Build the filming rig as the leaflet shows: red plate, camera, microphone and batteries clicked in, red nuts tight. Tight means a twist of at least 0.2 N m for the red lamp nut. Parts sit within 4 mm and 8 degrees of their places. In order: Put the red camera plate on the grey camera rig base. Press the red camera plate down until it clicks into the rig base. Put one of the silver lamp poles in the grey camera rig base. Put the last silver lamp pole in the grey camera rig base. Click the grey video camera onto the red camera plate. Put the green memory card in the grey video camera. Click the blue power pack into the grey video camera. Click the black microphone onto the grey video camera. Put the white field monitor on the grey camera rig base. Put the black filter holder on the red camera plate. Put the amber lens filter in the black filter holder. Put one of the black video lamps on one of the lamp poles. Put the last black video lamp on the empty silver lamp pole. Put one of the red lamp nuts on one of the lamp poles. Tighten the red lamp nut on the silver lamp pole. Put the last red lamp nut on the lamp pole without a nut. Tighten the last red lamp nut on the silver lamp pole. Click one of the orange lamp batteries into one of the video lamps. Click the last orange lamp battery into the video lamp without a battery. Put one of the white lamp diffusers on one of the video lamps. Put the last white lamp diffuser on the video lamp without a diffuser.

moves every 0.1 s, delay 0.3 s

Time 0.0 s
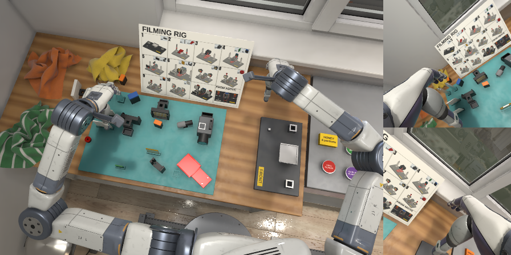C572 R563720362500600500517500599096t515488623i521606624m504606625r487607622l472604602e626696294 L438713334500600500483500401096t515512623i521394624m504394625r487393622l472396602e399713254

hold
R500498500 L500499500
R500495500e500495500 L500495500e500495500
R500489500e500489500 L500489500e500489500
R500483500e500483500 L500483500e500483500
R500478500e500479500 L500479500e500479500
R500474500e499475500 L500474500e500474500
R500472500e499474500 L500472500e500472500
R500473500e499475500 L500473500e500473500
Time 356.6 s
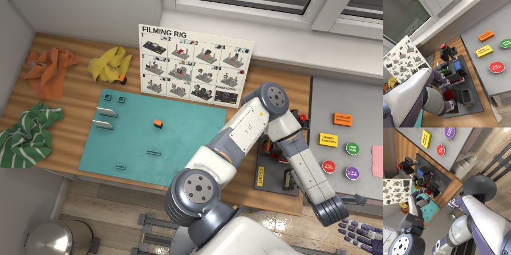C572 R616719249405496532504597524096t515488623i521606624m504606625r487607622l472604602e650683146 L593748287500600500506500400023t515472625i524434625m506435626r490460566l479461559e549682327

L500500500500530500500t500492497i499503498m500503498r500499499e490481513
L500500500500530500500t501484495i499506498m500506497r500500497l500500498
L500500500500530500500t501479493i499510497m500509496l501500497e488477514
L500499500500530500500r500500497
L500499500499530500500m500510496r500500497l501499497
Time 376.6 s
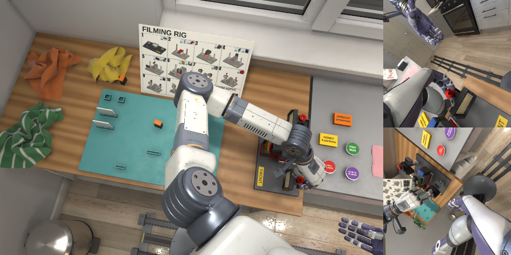C572 R616719249405496532504597524096t515488623i521606624m504606625r487607622l472604602e650683146 L593748287500600500423500564013t518469624i530441625m509440625r490457556l478458551e501692338

L500500500500501500500i494519492m497522489
hold
Le500503498
Le496515492
L500500500t499462481i496520491m496521490e493527484
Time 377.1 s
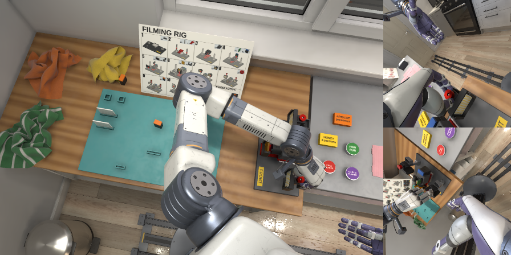C572 R616718249405496532504597524096t515488623i521606624m504606625r487607622l472604602e650683146 L592748287501600500421501562015t514468623i525439625m509437626r490457556l478458551e501692338

Le493534478
Le493535475
Lt502463481m502523488e495534472
Lm503524487e497534469
Le499533467
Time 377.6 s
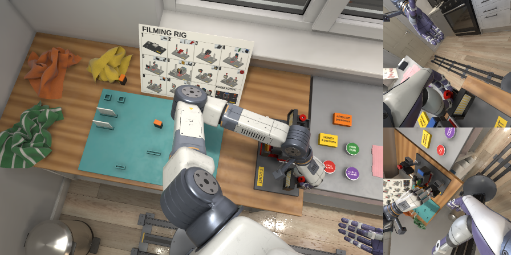C572 R616718249405496532504597524096t515488623i521606624m504606625r487607622l472604602e650683146 L592748287501600500422501562013t511468623i524441624m502438626r490457556l478458551e498700333

Le501534464
Lt502462481m500523488e504532461
Le506530459
Le509528456
Lt503463481m501524487e511525457
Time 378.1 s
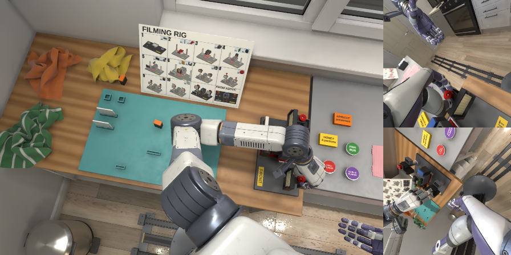C572 R616719249405496532504597524096t515488623i521606624m504606625r487607622l472604602e650683146 L592748287501600500422501562014t512468623i524441624m505438626r490457556l478458551e497720314

Le509516470
hold
Lt503462481m499523488
Lm498522489
Lm499523488
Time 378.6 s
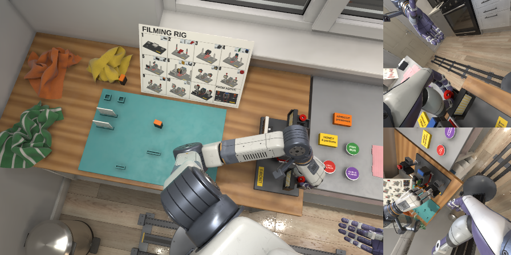C572 R616718249405496532504597524096t515488623i521606624m504606625r487607622l472604602e650683146 L592748287501600500422501562014t513468623i525441624m507437626r490457556l478458551e500729299

hold
Lt503465485i497515494m495522489
L500499501t501483495i499507498m497510496
L500498501t501500500i500499500m501500500
L500498501t502503500i500496501m504498500
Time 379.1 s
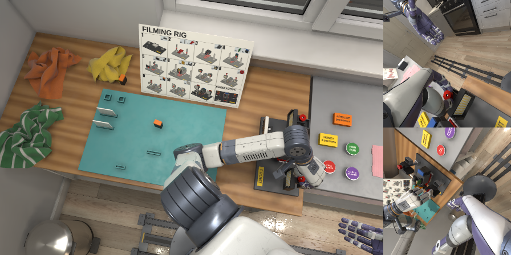C572 R616718249405496532504597524096t515488623i521606624m504606625r487607622l472604602e650683146 L593748287501600500422501562014t512468623i524442624m508436626r490457556l478458551e500730298

L500497500t501504499i500494500m503496499
L500492500t501511500i501487501m501490499r500502502l500501501
L499487500t502509500i500485500m499491498r500502506l500501503
L488483506t502506501i499492501m497496499r500500505l500501504
L472483514500499500500r500500504l501502506
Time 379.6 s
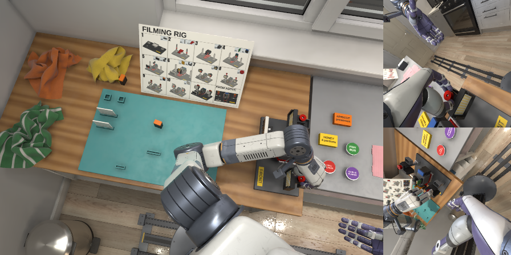C572 R616718249405496532504597524096t515488623i521606624m504606625r487607622l472604602e650683146 L592747287501600500422501563022t512472623i524438624m509432626r490458556l478458551e500729298

L457487521500498500500e461493507
L449492524500497500500t501499500m499501500r500500502l501501504e450491504
L446498525500496501500r500500502e444488501
L446502525500496501500r500500502e442485499
L448504525500497501500r500500502e443482496
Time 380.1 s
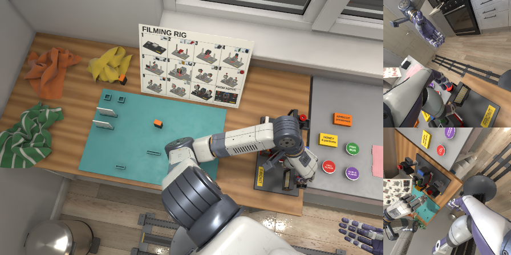C572 R616718249405496532504597524096t515488623i521606624m504606625r487607622l472604602e650683146 L579740294501600500421501561038t515480624i524427626m507426625r490459563l479461558e488727302

L448504526500497501500e444479494
L448503526500497501500r500501501e446476491
L447504526500496500500r500501501e450474487
L447503527500496500500e454475483
L447502528500497501500e460477481
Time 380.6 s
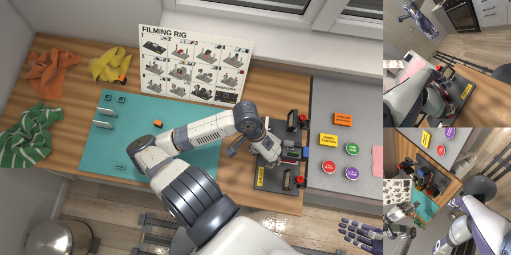C572 R616719249405496532504597524096t515488623i521606624m504606625r487607622l472604602e650683146 L553741306501600500417500556037t515479624i524427626m506427625r490459565l479461559e461717299

L447502527500497501500e467480479
L447503527500497501500e471483477
L448504526500496501500e477487476
L448505526500496501500
L448506525500496501500
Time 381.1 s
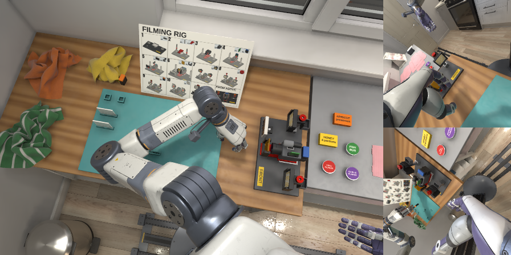C572 R616718249405496532504597524096t515488623i521606624m504606625r487607622l472604602e650683146 L530742317501600500414501551037t515479624i524427626m506427625r490460566l479461559e445708291

L448507525500497501500
L448506525500497501500
L447504527500497501500
L447504527500496501500
L447505528500496501500
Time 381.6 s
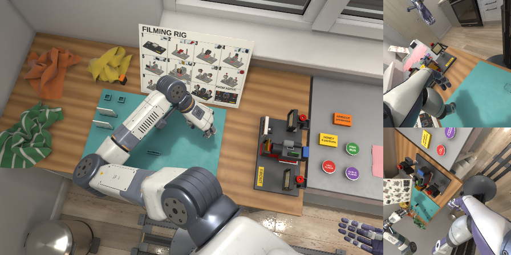C572 R616718249405496532504597524096t515488623i521606624m504606625r487607622l472604602e650683146 L502744330501600500411501546037t515479624i524427626m506427625r490460566l479461559e435702280

L448508527500496501500
L449511527501497501500
L457522522501497501500
L469534515500498501500
L484538508
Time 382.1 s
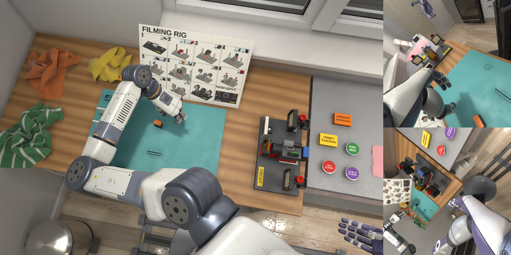C572 R616718249405496532504597524096t515488623i521606624m504606625r487607622l472604602e650683146 L476747343500600500408500540037t515479624i524427626m506427625r490460566l479461559e432699280

L494533503
L500524500
L500516499
L500509500
hold
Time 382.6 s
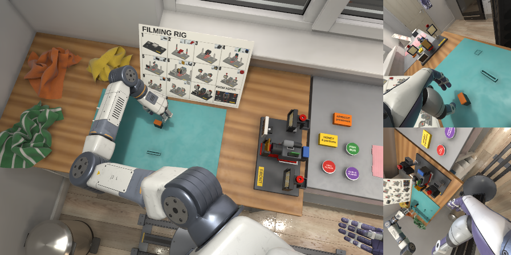C572 R616718249405496532504597524096t515488623i521606624m504606625r487607622l472604602e650683146 L468762347500600500408500538037t515479624i524427626m506427625r490460566l479461559e435701282

hold
hold
Li500499500
Lt500505501i499493501m500507497
Lt500516502i497482502m499518485
Lt500526500i496473499m499528466
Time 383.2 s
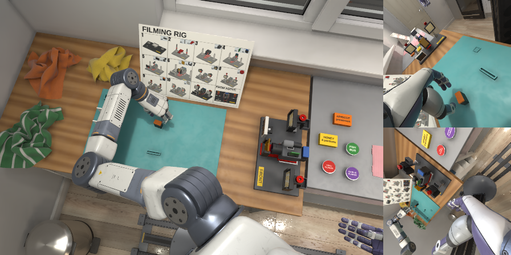C572 R616718249405496532504597524096t515488623i521606624m504606625r487607622l472604602e650683146 L468764347500600500408499538037t515479624i524427626m506427625r490460566l479461559e435702282

Lt500527498i494476497m500522460
Li494485496m501510467
Li496494498m501502486
Lm501501494
Lm500500497
